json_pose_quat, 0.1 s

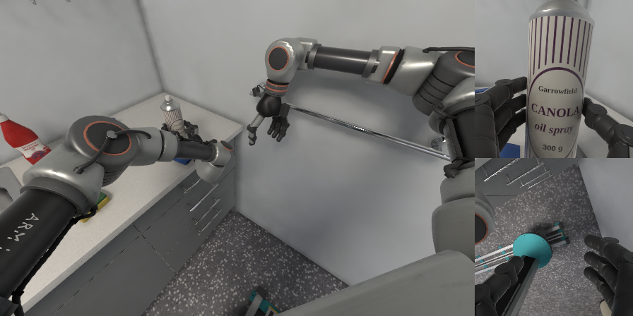R 560 -234 307, -5 13 -99, 30 -94 -14, 75, tips 0 -47 145, 23 45 147, 0 46 147, -23 46 147. L 765 44 257, 90 40 18, 41 -91 1, 59, tips 0 39 145, 23 -38 146, 0 -37 146, -23 -37 146. Base. Camera 129 -22 683, 68 -19 -71, -27 -96 0
{"right": {"position": [0.560, -0.234, 0.307], "rotation": [0.068, -0.986, -0.155, 0.014], "gripper": 0.075, "thumb": [0.000, -0.047, 0.145], "index": [0.023, 0.045, 0.147], "middle": [0.000, 0.046, 0.147], "ring": [-0.023, 0.046, 0.147]}, "left": {"position": [0.765, 0.044, 0.257], "rotation": [0.157, -0.626, -0.135, -0.752], "gripper": 0.059, "thumb": [0.000, 0.039, 0.145], "index": [0.023, -0.038, 0.146], "middle": [0.000, -0.037, 0.146], "ring": [-0.023, -0.037, 0.146]}, "base": [0.000, 0.000, 0.000]}

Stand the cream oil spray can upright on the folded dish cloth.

{"right": {"position": [0.559, -0.234, 0.307]}, "left": {"position": [0.764, 0.045, 0.241], "rotation": [0.156, -0.628, -0.133, -0.751], "gripper": 0.044, "thumb": [0.000, 0.014, 0.139], "index": [0.023, -0.024, 0.144], "middle": [0.000, -0.024, 0.145], "ring": [-0.023, -0.023, 0.144]}}
